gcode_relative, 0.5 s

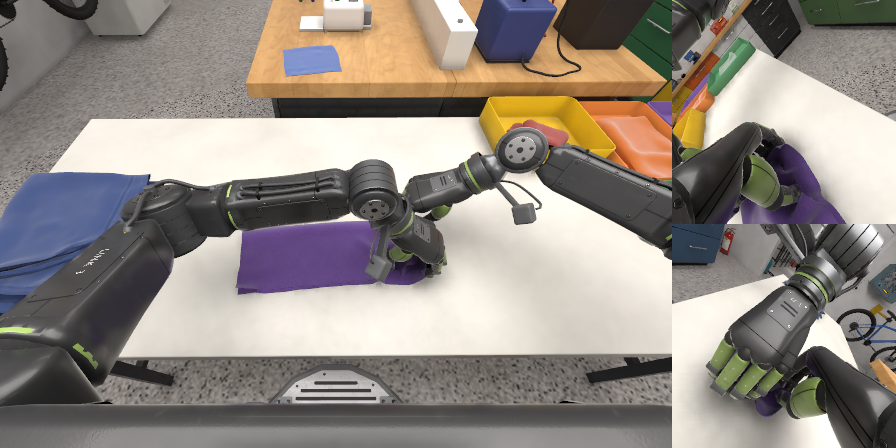R 414 -155 39, 0 13 -99, -1 99 13, 0, tips 15 44 122, 21 58 126, 4 55 125, -12 51 121, -27 53 109. L 334 -139 18, 6 7 -100, 13 99 8, 48, tips 15 -15 125, 21 -78 125, 4 -78 125, -12 -79 122, -28 -80 109. Base. Head 0 55. Camera 94 -2 511, 57 0 -82, 0 -100 0

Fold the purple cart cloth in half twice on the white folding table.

T2 G91 G1 X-0.1 Y-0.7 Z-1.4 A-3.7 B1.3 C-1.0 S47.8
